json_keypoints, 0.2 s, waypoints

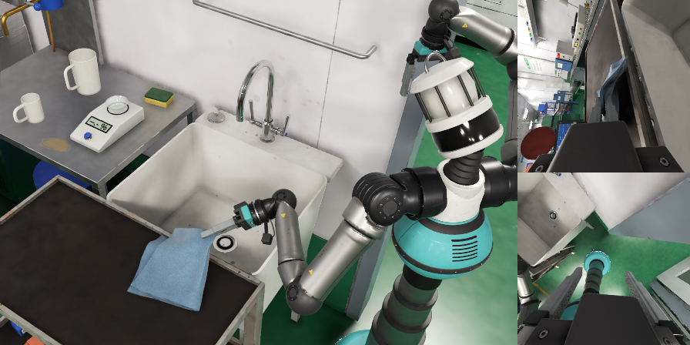R 334 -61 1287, 0 0 -100, 0 -100 0, 80. L 223 540 964, 1 92 -38, 35 -36 -86, 5. Camera -708 677 2072, 70 -21 -68, -24 -97 4
{"right": {"points": [333.8, -60.8, 1407.0, 333.9, -10.8, 1287.0, 333.8, -110.8, 1286.9]}, "left": {"points": [222.4, 429.0, 1009.7, 227.8, 535.3, 952.7, 218.8, 544.4, 974.7]}}

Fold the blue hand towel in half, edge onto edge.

{"left": {"points": [213.4, 415.9, 1012.5, 220.9, 522.9, 957.9, 213.5, 530.4, 975.3]}}
